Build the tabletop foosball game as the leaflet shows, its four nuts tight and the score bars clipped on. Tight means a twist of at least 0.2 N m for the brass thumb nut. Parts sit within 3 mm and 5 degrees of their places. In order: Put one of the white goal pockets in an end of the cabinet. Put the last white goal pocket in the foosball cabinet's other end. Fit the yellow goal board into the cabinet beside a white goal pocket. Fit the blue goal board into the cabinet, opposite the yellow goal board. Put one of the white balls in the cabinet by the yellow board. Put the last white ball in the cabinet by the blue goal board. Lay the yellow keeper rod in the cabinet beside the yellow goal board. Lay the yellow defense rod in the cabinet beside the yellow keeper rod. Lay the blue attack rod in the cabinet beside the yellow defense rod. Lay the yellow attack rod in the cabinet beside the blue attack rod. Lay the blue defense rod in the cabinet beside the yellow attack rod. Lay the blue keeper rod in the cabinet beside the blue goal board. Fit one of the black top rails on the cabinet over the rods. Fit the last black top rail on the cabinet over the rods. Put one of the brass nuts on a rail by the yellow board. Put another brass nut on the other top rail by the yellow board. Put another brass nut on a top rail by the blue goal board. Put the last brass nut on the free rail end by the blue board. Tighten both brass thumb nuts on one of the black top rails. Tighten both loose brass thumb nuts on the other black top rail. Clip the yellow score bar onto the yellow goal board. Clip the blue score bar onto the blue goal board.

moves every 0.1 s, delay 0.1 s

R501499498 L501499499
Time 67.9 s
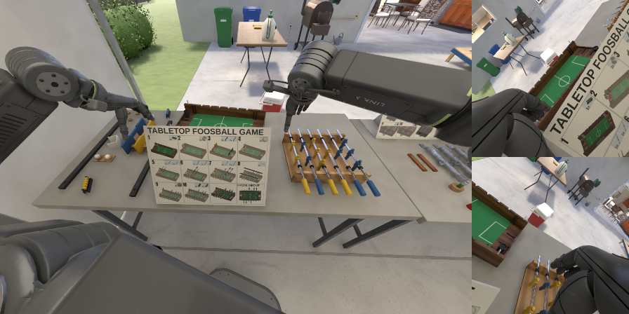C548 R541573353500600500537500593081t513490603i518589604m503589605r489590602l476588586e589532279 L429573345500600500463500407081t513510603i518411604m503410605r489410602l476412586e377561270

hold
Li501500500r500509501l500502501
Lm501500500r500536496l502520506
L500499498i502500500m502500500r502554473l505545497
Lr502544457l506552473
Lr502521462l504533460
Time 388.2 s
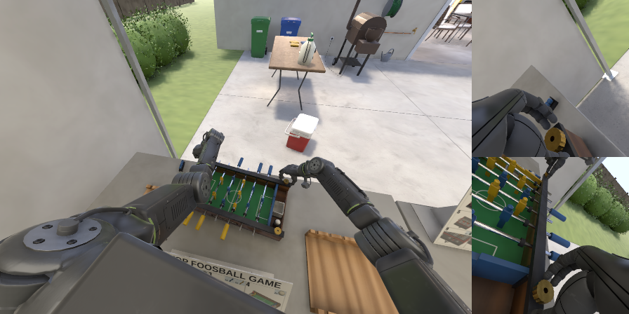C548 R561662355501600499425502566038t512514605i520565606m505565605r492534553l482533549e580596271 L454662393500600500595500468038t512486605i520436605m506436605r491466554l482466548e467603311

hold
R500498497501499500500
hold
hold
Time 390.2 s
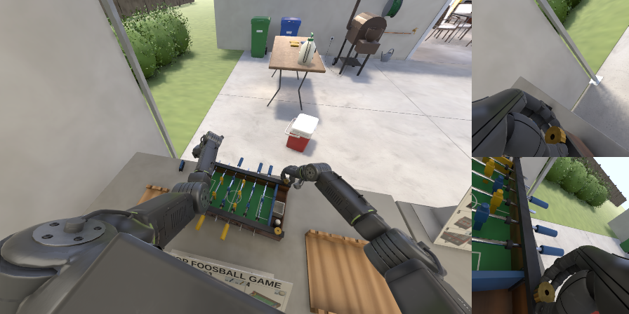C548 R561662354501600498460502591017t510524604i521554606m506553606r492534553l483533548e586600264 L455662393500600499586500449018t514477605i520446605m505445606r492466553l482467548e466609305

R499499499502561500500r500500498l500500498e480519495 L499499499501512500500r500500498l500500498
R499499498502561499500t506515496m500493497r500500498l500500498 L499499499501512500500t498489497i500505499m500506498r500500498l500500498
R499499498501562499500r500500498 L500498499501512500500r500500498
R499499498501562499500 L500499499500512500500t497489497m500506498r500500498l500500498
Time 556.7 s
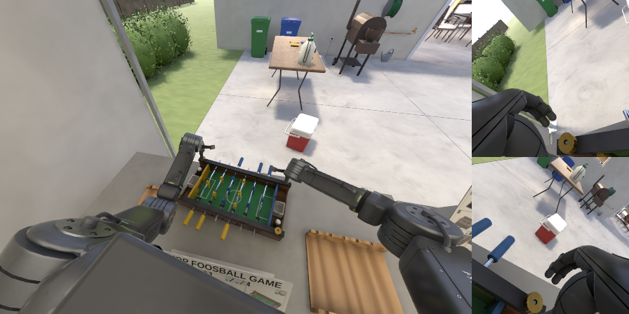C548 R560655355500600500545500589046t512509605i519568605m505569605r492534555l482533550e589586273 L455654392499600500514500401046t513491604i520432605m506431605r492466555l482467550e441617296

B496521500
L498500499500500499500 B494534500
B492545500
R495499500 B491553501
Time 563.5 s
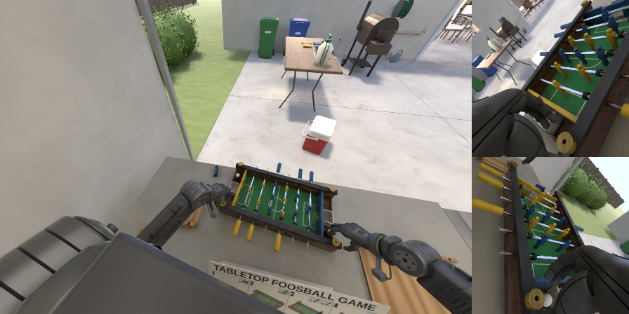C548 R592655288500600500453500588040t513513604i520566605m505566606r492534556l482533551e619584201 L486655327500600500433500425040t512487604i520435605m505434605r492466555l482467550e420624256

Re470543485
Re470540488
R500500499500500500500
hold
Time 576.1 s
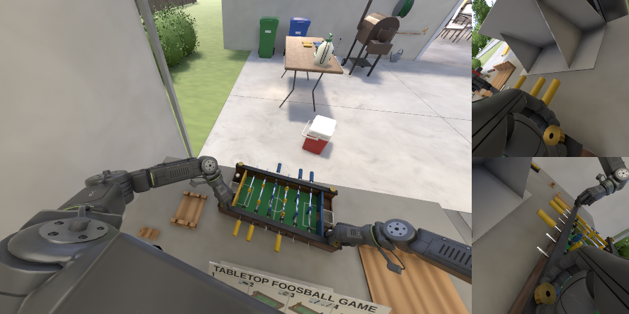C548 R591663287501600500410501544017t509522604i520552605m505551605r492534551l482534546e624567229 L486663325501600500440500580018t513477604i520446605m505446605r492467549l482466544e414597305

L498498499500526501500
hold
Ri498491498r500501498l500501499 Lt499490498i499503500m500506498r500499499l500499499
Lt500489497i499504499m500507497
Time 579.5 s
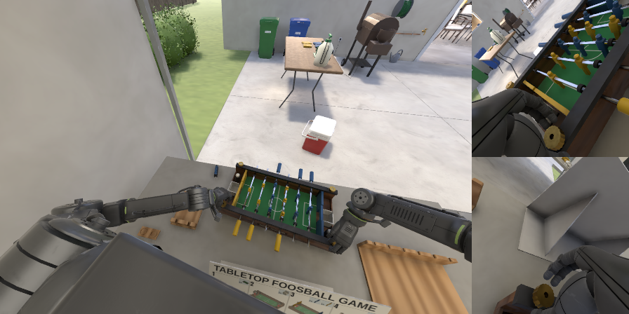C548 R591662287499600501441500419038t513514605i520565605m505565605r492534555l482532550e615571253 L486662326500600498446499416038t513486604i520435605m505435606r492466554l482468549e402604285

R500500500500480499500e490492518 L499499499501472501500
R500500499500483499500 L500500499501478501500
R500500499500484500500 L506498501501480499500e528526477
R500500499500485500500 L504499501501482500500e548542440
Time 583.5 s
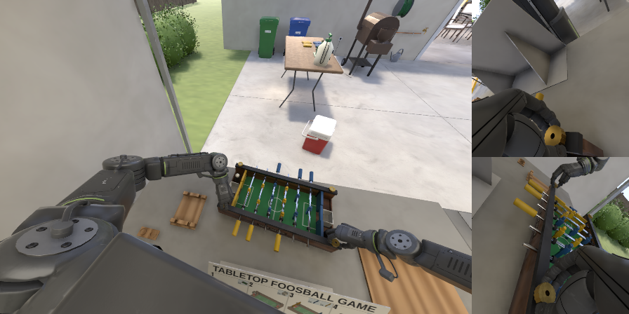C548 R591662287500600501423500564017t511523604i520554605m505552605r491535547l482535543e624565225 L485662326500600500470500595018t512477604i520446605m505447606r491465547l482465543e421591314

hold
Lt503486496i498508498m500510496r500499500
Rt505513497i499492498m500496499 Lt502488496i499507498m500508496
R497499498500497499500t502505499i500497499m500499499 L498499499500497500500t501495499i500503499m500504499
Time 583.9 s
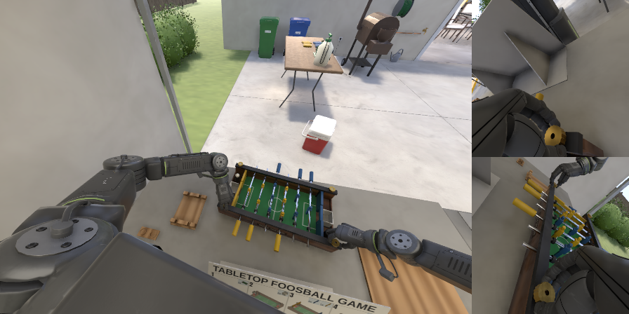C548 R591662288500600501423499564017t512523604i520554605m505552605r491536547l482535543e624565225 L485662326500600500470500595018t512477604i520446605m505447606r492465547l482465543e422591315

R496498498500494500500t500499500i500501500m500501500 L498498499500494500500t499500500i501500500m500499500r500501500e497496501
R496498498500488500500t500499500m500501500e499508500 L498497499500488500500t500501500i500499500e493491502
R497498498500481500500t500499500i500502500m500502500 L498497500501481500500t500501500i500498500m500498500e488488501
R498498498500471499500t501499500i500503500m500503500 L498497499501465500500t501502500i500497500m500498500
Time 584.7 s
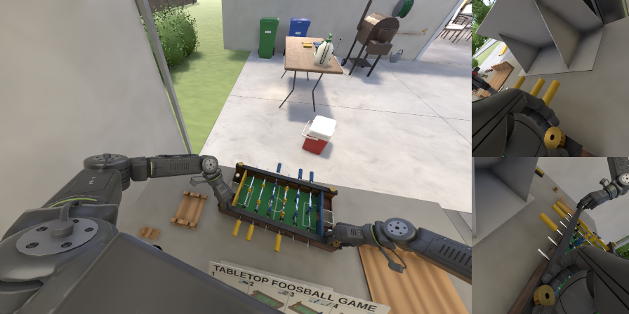C548 R591662287500600501404500527030t512517605i520560606m504559605r491535547l482535543e624569229 L485662326498600501427498568030t512483605i521440605m506440606r492466548l482465543e412587312

R500499500500454500500l501499505 L500499499500431498500t500501500l501502504e469492477
R500500500500454500500r500500502 L501498497500433497500r500500502l501501503e473510466
R500499500500455500500t500501500e486501537 L503497497501434497500r500500502
R500499500500455499500r500500502l500500502 L503497498501433497500
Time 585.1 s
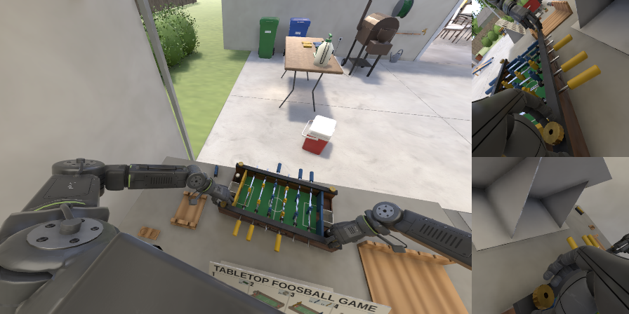C548 R591662287499600501403499476039t512513605i520564606m505564605r492534552l482533548e621571239 L485662326497600499400497499038t512486605i520436605m506435606r492467553l482467548e401584304

R500499499500454499500r500500502e484497536 L502496501502431498500r500500502l500500501e499545455
R500500499499453499500 L501497502503429498500e510552455
R501501499500453499500r500500502 L500497503503428498500
R501501499499459499500 L499498502503438499500
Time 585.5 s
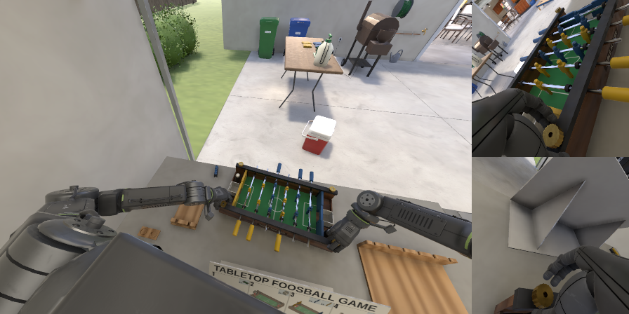C548 R591662288499600501427500431038t512514604i520564606m505564605r492534554l482533550e616571250 L486662325498600497427497432038t512486605i520436605m506435606r492467555l482467550e400597290

R501501500500469499500 L499498501503454499500
R500500500500477499500 L499499500502469500500
R499500499500482499500e493497512 L500499499502477500500
R499500499500484500500 L500499499501481500500
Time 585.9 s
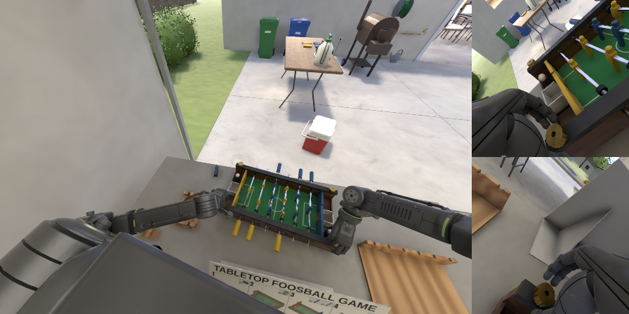C548 R591662288499600500460500409038t512514604i520564606m505564605r492534556l482533550e613571256 L485662326500600499475499403038t512486605i520436605m506435606r492467555l482467550e407610281

R499500499500485500500e494494511 L509497500502484498500e533533463
R500500499500487500500 L503499500501485499500e548543431
L498501499500489500500e544537432
L492503497500493502500
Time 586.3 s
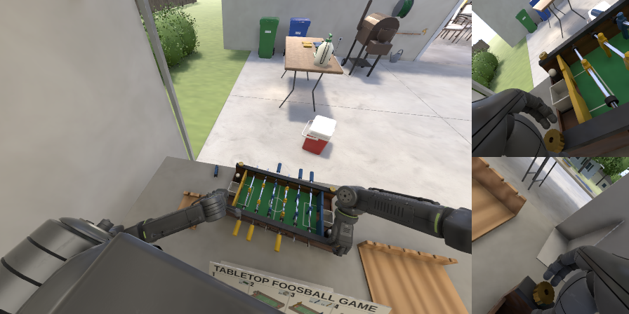C548 R591662287499600500476500403038t512514604i520564606m505564605r492534556l482533550e611569259 L488662326502600500494500400038t512486605i520436605m506435606r492467555l482467550e416619271

L493502498
hold
hold
R499499500500501500500t500502500i500498500m500499500 L500499500500501500500t500498500i500502500m500502500
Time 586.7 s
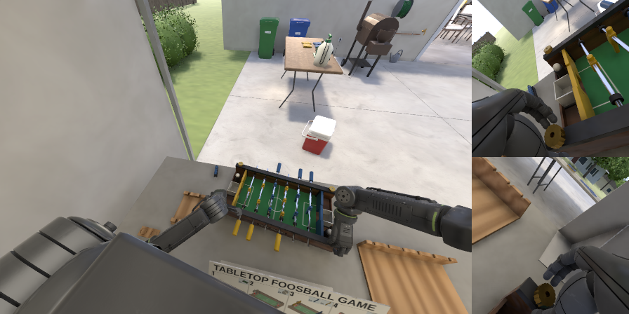C548 R591662288499600500479500402038t512514604i520564606m505564605r492534556l482533550e610569260 L486663326500600500500500400038t512486605i520436605m506435606r492467555l482467550e422624260

R499499500500503500500t500505500i500494500m500496500 L501498499500502500500t500495500i500505500m500506500
R500499500500504500500m500496500 L501498499500504500500t500495500
R500499500500504500500t500505500i500494500m500496500 L500499499501504500500t500495500i500505500m500506500
R499499500500504500500t500504500i500494500m500496500 L499499500500505500500t500496500i500505500m500506500
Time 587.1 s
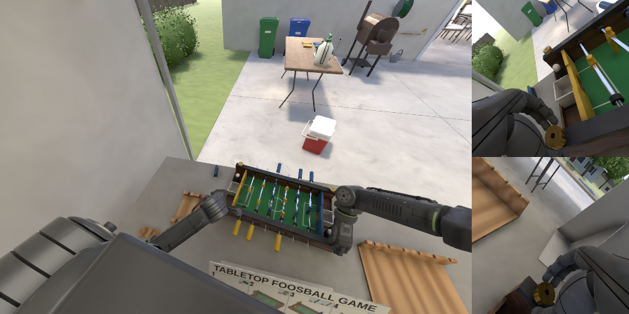C548 R591662288499600500477500403031t512517604i520560606m505561605r492534556l482533550e610569260 L486662326500600500498500400030t512483605i520440605m506440606r492467555l482467550e422624260

R499500499500505500500t500504500i500494500m500496500 L499499499500505500500t500496500i500505500m500506500
R499500499500506500500t500504500i500494500m500496500 L499499499500506500500t500495500i500505500m500506500
R499500499500509500500t500504500i499499499m500496500 L499500499500510500500t500495500i500505500m500501499
R499499499500520500500t500499500i499500499m500496500 L500500499500527500500t500497499i500502499m500503498
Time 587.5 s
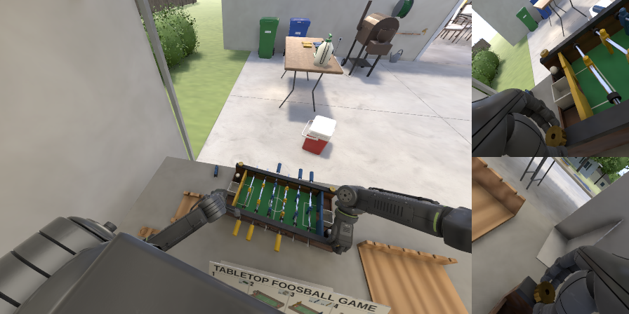C548 R591662288499600500472499404022t512521605i521555606m505557605r492534556l482533550e611569259 L486662326500600500492500400021t513479605i520445606m506445606r492467555l482467550e420623261

R499499499500533499500t500499500m500495500 L500500499500545500500t501492497i499504498m499506497r500499499l500500499
R499499499500543500500t501505499i499495499m500499499e513502479 L500500499500560499500t501487496i499506498m499509497r500500497l500500498
R499499500501548500500t501512497i499492498m500497498r500500498l500500498 L500500499500566499500t500486496l501500498
R500499500501549500500t502517496i499490498m500495498 L499499499499568499500t500486496r500500498l501500498
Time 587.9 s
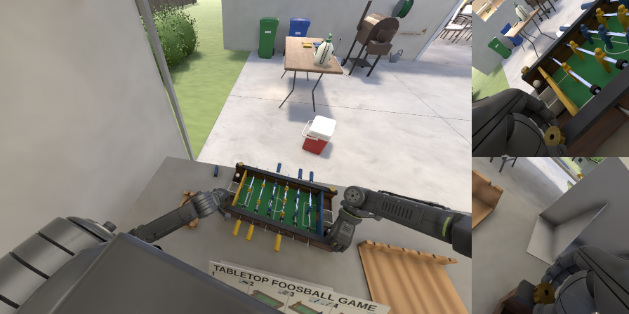C548 R591662288500600500445500416021t512521605i520555605m505553605r492534556l482533550e613570255 L486662326499600500454500411018t514477604i520447605m505446605r492466554l482467549e409616269

R501499499500549500500m500496498r500500497l501500498e516499468 L499499499499568499500r500500498l501499498
R501499499500549501500i499491498l501500498 L498499500499568499500t501485496r500500498
R500499499500549501500t504515496r500500498 L498499501499567499500r500500498l500500498
R500499498501549501500t505515496m499497499r500500498l500500498e514494465 L498498501499568498500
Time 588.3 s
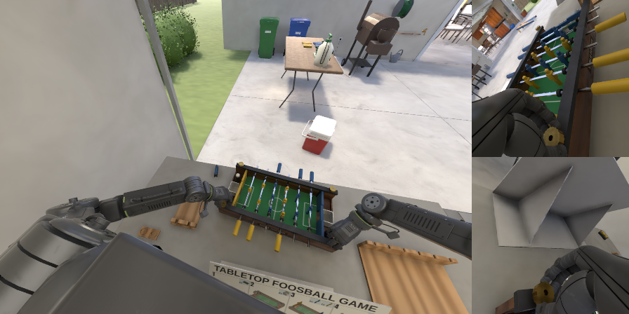C548 R591662288500600500410500457017t510523604i520553606m506552604r492534553l482533548e619570245 L487663325498600500405498469017t513477604i520448605m504447605r492466551l483467546e400599289

R499499498501549500500r500500498l500500498 L499498501499569498500t499486496r500500498l500500498
R499499498501549500500 L500498500499570498500
R499500498500549500500t507515496i498491497r500500498l500501498 L500499500499570498500e543504535
R499500498500549501500 L501498500499570499500i499506498r500499499l500499499e548492543
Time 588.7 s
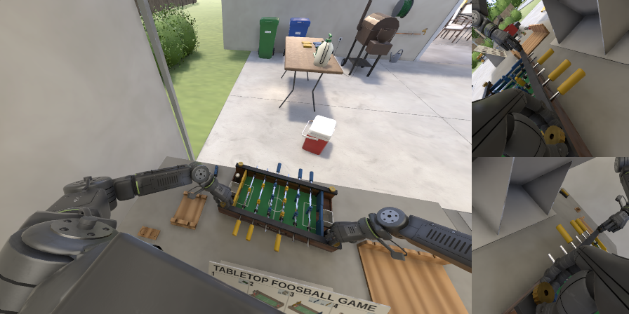C548 R591662288501600501401501511016t510523604i521553606m505552604r492534551l482533546e622568235 L486663326499600501410499543017t514476604i520447605m504446605r492466549l482467544e407596301

R499499498500546501500 L501498500499566500500e548481546
R498499498501534501500r500501498l500501499e504495481 L501498501499548500500
Lt497486496i499505499r499499499l500499499
hold
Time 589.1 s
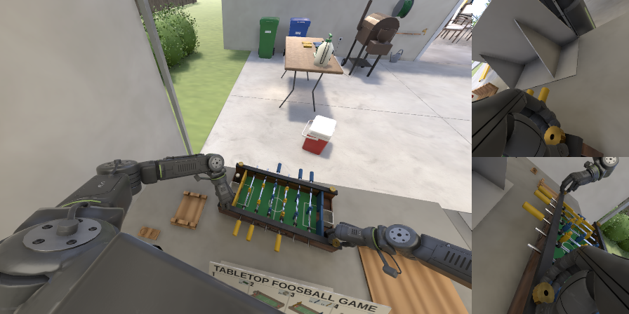C548 R592662288501600500418500558017t510523605i520553605m505551604r492534549l482534544e625566226 L486662326500600500460500592017t515477604i520447605m505447605r492466548l482466544e420592313

L500498500
hold
Rt508516495r500501499l500500499 Lt495487496i499506498r500499499
R499499499500500500500 L499500499
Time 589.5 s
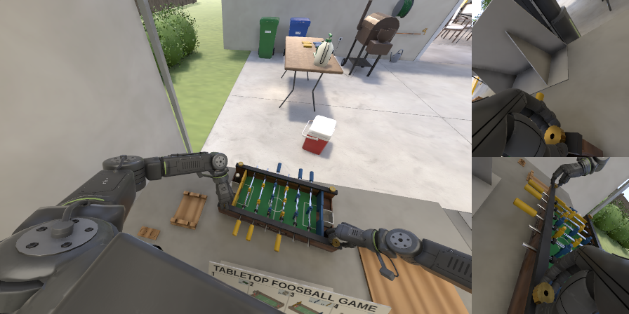C548 R591662288500600501422500563017t510523605i520553605m505551604r492535548l482535543e625566224 L486662326500600500468500595018t515476604i520446605m505446605r491465547l482465543e422591315

hold
hold
hold
R499499499500500500500 L499499499
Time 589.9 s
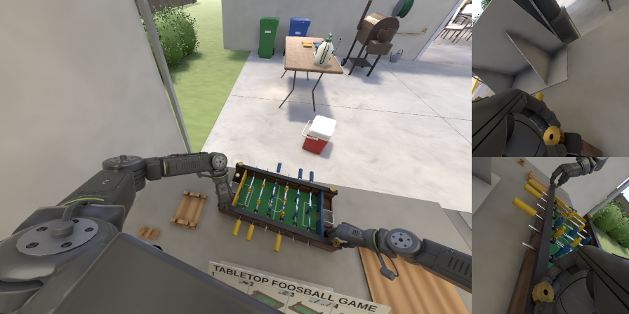C548 R592662288500600501423499563017t512523604i520553606m505551604r492536547l482535542e625566224 L485662326500600500468500595017t512476604i520447605m505446606r491464547l482465543e422591315

hold
hold
Ri498489496
hold
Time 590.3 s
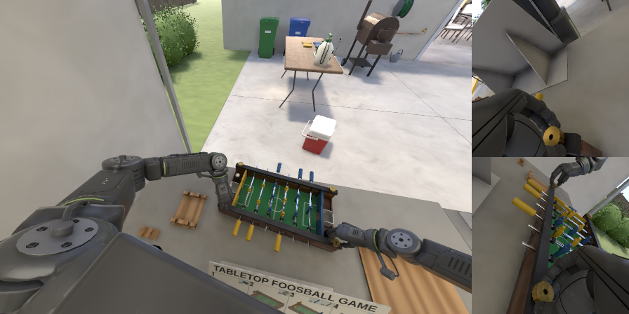C548 R592662288500600501423499564017t513523604i521554606m505551604r492536547l482535542e625566224 L485662326500600500468500595017t511476604i520447605m505445606r491464547l482465543e422591315

R499499499
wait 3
R497499499500498500500t503509498i498493498m500499499 L501499500500498500500t500492498i499503499m501505498
R496499498500494500500t500502500i500499500m500499500 L502498500500495500500t500499500i500501500m500501500e500496503
R496498498500487500500t500499500i500501500m500501500 L502498500500488500500t500501500i500499500m500499500e496490504
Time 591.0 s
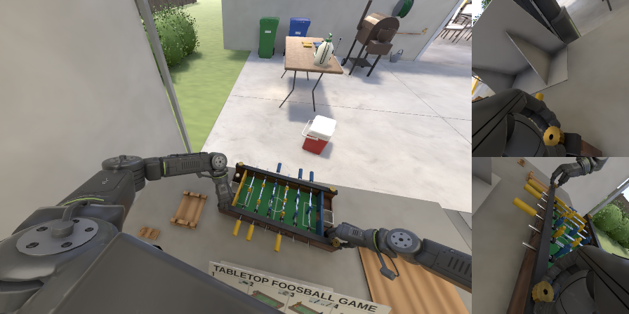C548 R592662288500600501422499563017t512523605i520554605m505551604r492536547l482535542e625566224 L485662326500600500467500595018t512477604i520447605m505445606r491464547l482465543e422591315

R496498498500479500500t501499500i501502500m500502500 L502497500501479500500t499501500i500498500m499499500
R498498498500469500500t501499500i500503500m500503500 L500497500501463500500t499501500i500498500m500498500
R499498499500462500500t501499499i500503500m500503500 L499497499500448500500t499502500i500498500m500497500e464490484
R500498499500456500500t501495499i500508500m500508501r500500501l500499502e493507529 L498498499500437500500t500507500i499492500m500492500r500501502l500501502
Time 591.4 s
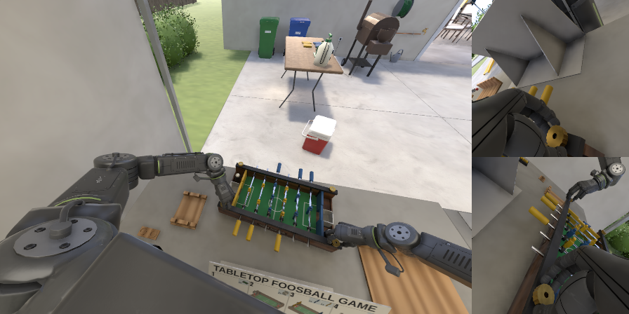C548 R591662288500600501409500542023t512520605i521556606m505554604r492536547l482535542e624568226 L486662326499600500443499582023t511479604i521444605m505443606r491464547l482465543e418588314

R499498500500454500500t501493500i500508500m500509501r500499503 L498499499500433499500t501507500i499491500r500501503l500501503
R500498500500454500500t500495500m501508501r500498506l501499505 L498499499501432499500i500493500r500503504l500502505
R500499500500454499500l500500503 L499499498500433499500r500501505l500500503e470497474
R500499499500455499500r500500503l500500502 L501499496500434498500m501499499l500500502e475514465
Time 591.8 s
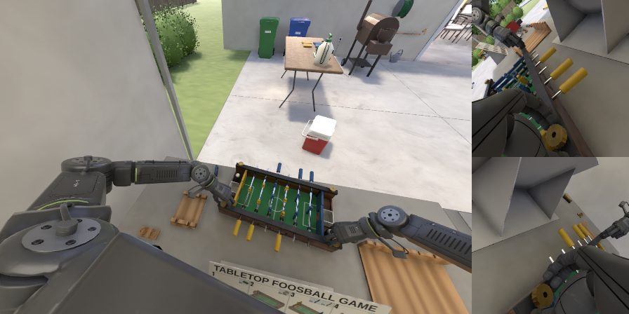C548 R591661288499600501400499492037t513514604i521564606m505563605r492534551l482533546e622570235 L486662327497600500403497522037t512486604i520435605m505436606r492466551l482467547e406584308

R500499499500455499500m500501500r500500502l500500501 L502498496500434497500r500499503l501500501e482529458
R500500498500455499500r500500503l501499503 L501498498501433498500r500500502l500500501
R500500498499454499500e484500534 L500498501502431499500r500500502l500500501
R499500499499453499500 L499499502503429499500l500500501
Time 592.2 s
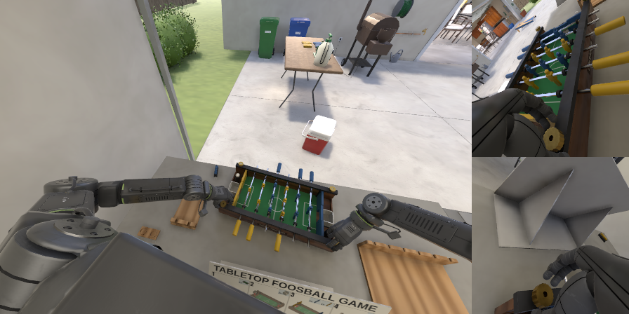C548 R591661288499600501417500444038t513514604i520565606m505564605r492534555l482533549e619571245 L486662325499600497412498452038t512486604i520435605m506435605r492466554l482466548e399591296

R499501500500453499500e483496533 L498500503503429500500
R499501500500462499500 L498500502503442500500
R500501500500472499500e488493522 L498500500502459500500
R501500499500481499500 L499500499502475501500
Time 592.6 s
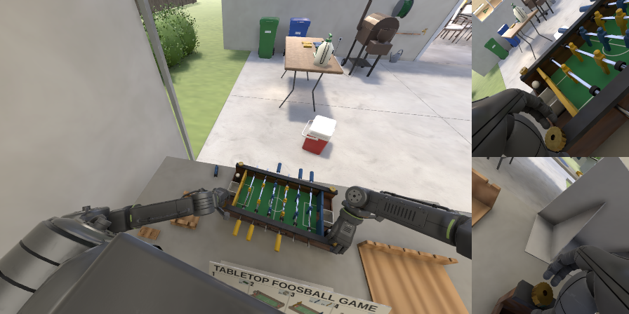C548 R591662288499600501452500412038t513514604i520565606m505564605r492534556l482533550e614570255 L486662326501600499466499406039t512486604i520435605m506435605r492466555l482466549e404606284

R500500499500486500500 L499500499501482501500
R500500499500488500500 L499500499501485501500
R500500499500488500500 L500500499501486501500
R500500499500488500500i499500500 L511496500502489498500e533533462
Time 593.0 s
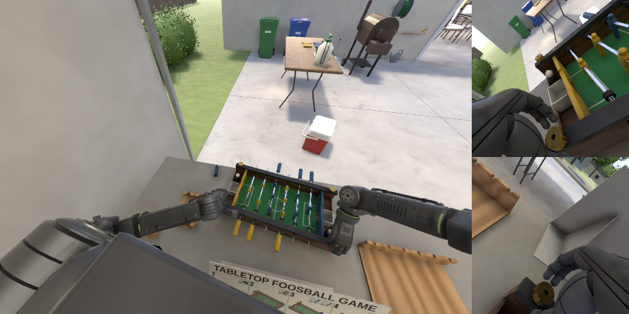C548 R591662288499600500468500405038t513514604i520565606m505564605r492534556l482533550e612569258 L486662326501600500487500401039t512486604i520435605m506435605r492466555l482466549e409613280

R500500499500489500500 L504498500501488499500e555547421
R500500499500492500500 L496501498500490501500e553541419
Le535522445
L491504497
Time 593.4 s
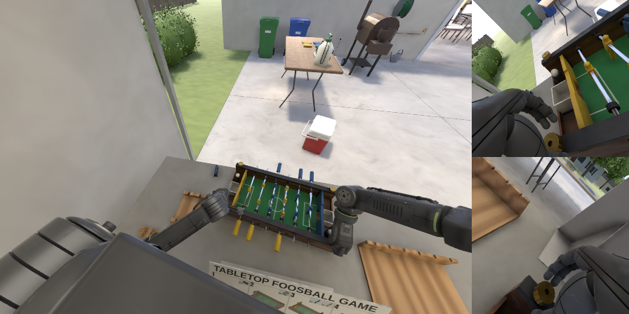C548 R591662288499600500479500402039t513514604i520565606m505564605r492534556l482533550e611569260 L487661326502600500499500400039t512486604i520435605m506435605r492466555l482466549e422624262

R499499500 L496502499500499501500
hold
hold
hold
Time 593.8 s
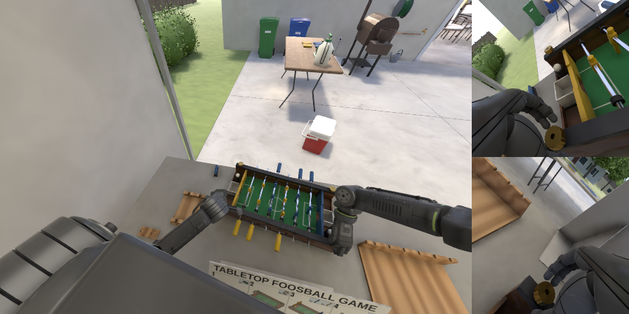C548 R591662288499600500480500402039t513514604i520565606m505564605r492534556l482533550e611569260 L486662326500600500500500400039t512486604i520435605m506435605r492466555l482466549e426626256

hold
hold
R500499499
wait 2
Ri500499500 Lt500499500i499501500l501501501
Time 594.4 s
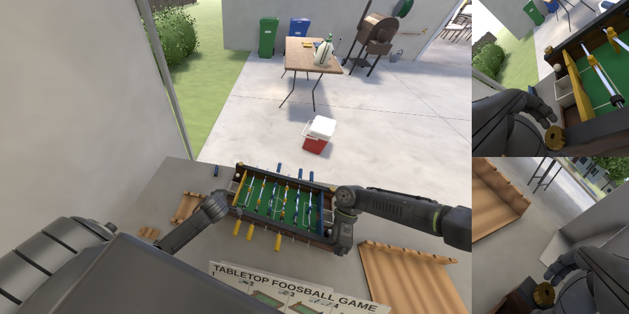C548 R591662288499600500480500402039t513514604i520565606m505564605r492534556l482533550e611569260 L486662326500600500500500400039t512486604i520435605m506435605r492466555l482466549e425626256

R500499498500501500500t500505500i500495500m500495500 L500500499500502500500t500495500i499505500m500504500
R500500498500503500500 L500500499500503500500
R499500498500504500500i500494500m500495500 L500500499500504500500t500495500i500505500m500504500
R499500499500504499500t500504500i500494500m500495500 L500499499500504500500t500496500i500505500m500504500
R500500499500504499500t500504500i500494500m500495500 L500499499500504500500t500496500i500505500m500504500
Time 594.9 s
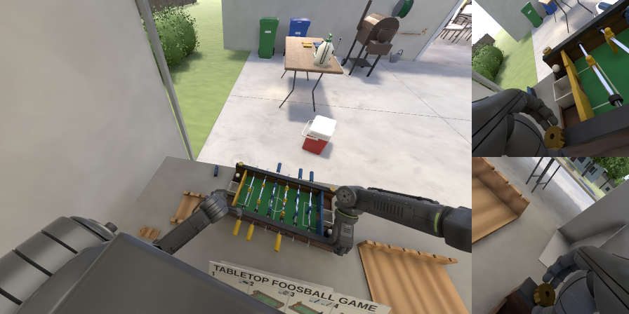C548 R591662287499600500477500403029t513518604i520560606m505560605r492534556l482533550e611569259 L486662326500600500498500400030t512482605i520440605m506439605r492466555l482467550e425625257

R500499500500505500500i500494500m500495500 L500499499500505500500t500496500i500505500m500504500
R500499499500506500500t500504500i500494500m500495500 L499499499500506500500t500496500i500506500m500504500
R500499499500509500500t500499500i500499500m500495500e501499499 L499499498500510500500t500495500i500501500m500505500
R500499499500521500500t500503499i500497499m500499499 L499499499500527500500t500496499i500503499m500501500
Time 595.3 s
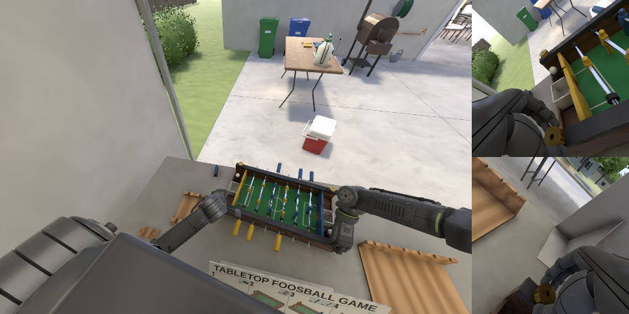C548 R591662287499600500472500404021t512520605i520554606m505555605r492534556l482533550e611569259 L486662326500600500493500400022t512478605i520445606m506443605r492466555l482467550e423625258

R500499500500533500500t501509498i499495498m500497498r500500498l500500499 L499500499500545500500t501491497i499506498m499504498r500500498l500500498
R499499500500543500500t502515496i499492497m500495497l500500498 L499500499500560500500t501486496i499509497m499507497
R500499500500547500500t502515496m499493497r500500497e514502476 L499499499500567499500t500487496i499507498r500500497
R500499501500549500500i499492498m499492497l501500498 L498499499499569499500t499486496i499506498m500507498l501500498
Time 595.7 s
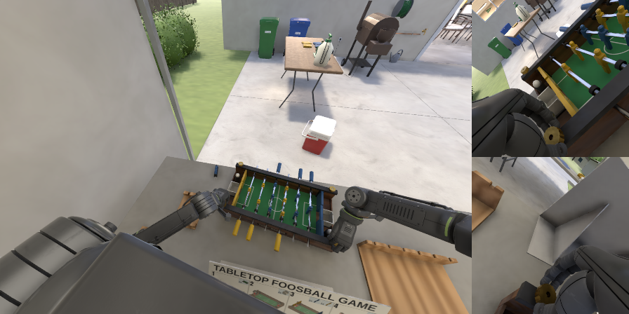C548 R591662288500600500445500417019t512522604i520552605m506554605r492534554l482533549e614570255 L487662326499600500454500411017t514476604i520447605m505444605r492466554l482467548e411618266

R500499501500549500500r500500498l501500498 L497499500499568499500r500500498
R500499501501549500500r500500498e515498469 L496499502499567499500r500500498l501499498
R501499500501548500500t501509498i499494498m500495498r500500498l500500498 L497499503499567499500i500504499r500500498l500500498e505470550
R501500500501548501500r500500498l500500498 L498499503499568498500
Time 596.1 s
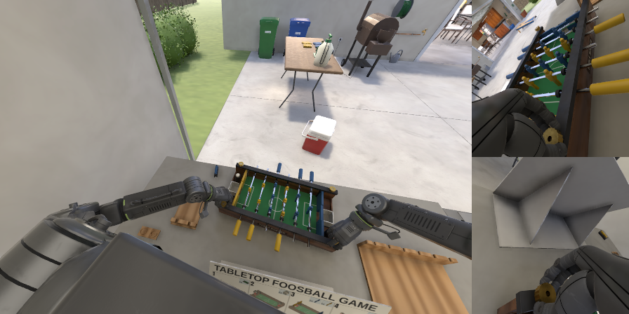C548 R592662288500600500409500458018t513523604i521553606m505554605r492534552l483533547e619570246 L487663325498600500405498469016t514476604i519449604m505445605r492466552l483467546e401601287

R501500500501548501500t501510498i498493498m500494498r500500498 L499499502499569498500t498486496r500500498l500500498
R501500501501549500500t501512497i498492497m500493497r500500498l500501498 L501499501499569498500
R501500501500549500500t501513496i498491497m500492497 L502499501499570498500e543501538
R501500501500549500500r499501498 L503499500499570499500t496487496r500499498l500499499e546490545
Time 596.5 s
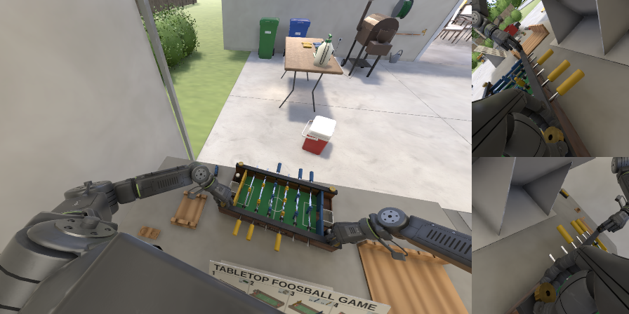C548 R592662288500600500401500511018t513523604i520553606m505554605r492534549l483533544e623569235 L486663326499600501410499543016t515475604i520448605m505445605r492466549l482467544e408598299

R501499501501546501500l500501499 L503499500499566500500e546479548
R501499500501533501500 L502498501499548500500
hold
R501499500501507500500 L502499500500511500500t494485495m500504498r500499499l500499499
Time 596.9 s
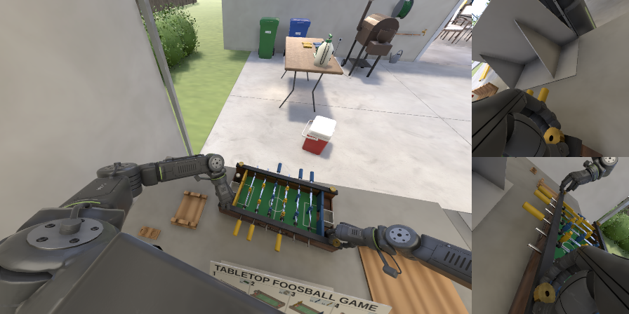C548 R592662288500600500419500558018t514522604i521552605m505553605r491534548l482534543e625566226 L486662326500600500460500592016t515477605i520449605m505446605r492466548l482466543e421594312

Rt499514496m500494498r500501500l500501500
L503499499
hold
hold
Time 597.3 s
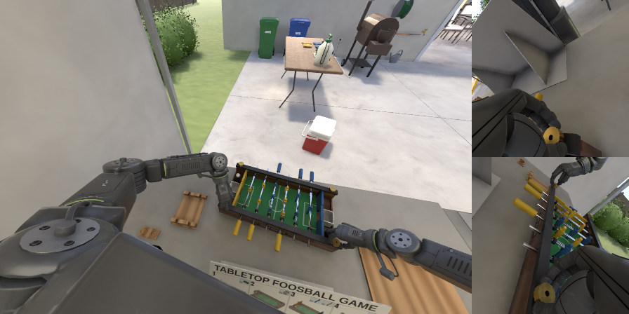C548 R592662288500600500423500564018t513522604i521553605m505553605r491535547l482535543e626566225 L486662326500600500469500595017t514476604i520448605m505445605r492465547l482465542e423593314

R501500499500500500500 L501499499
hold
hold
Lt496487496m500507498r499499500
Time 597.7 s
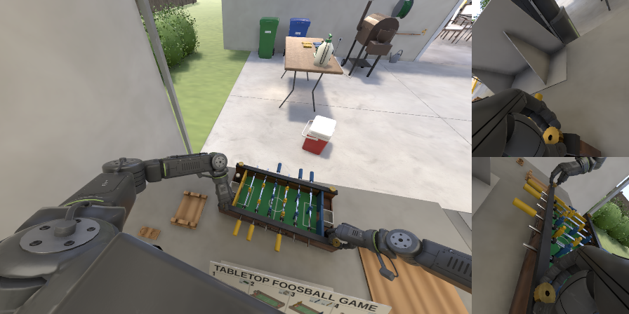C548 R592662288500600500424500564018t513522604i521553605m505553605r491535547l482535543e625566225 L485662326500600500469500595017t513475604i520448605m505444605r492465547l482465542e422593314

R500500499500500500500 L500499499
hold
hold
hold
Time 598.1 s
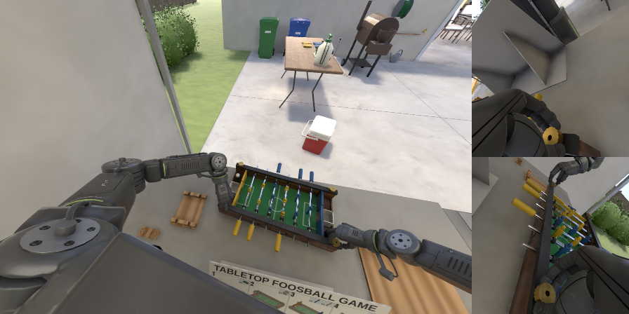C548 R592662288499600500424499565018t513522604i521553605m505553605r491535547l482535543e625566225 L485662326500600500469500595017t511475604i520448605m505444605r491464547l482465542e422593314

hold
R500500499500500500500 L500499499
Lt499487496m500508497
hold
